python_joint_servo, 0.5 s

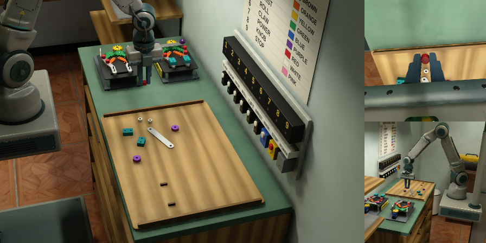R joints -31 23 -31 123 18 39 -103, 466 25 115, 0 -1 -100, 100 1 0, 14. Torso joints 480. Base. Camera 127 -1375 1038, 26 76 -60, 95 -30 3
arm.servo_j([-0.535, 0.398, -0.548, 2.145, 0.314, 0.677, -1.804])
arm.gripper.move(0.014)
torso.move(0.480)
base.move(0.000, 0.000, 0.000)

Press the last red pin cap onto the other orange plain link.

arm.servo_j([-0.828, 0.455, -0.502, 2.029, 0.315, 0.735, -1.447])
arm.gripper.move(0.007)
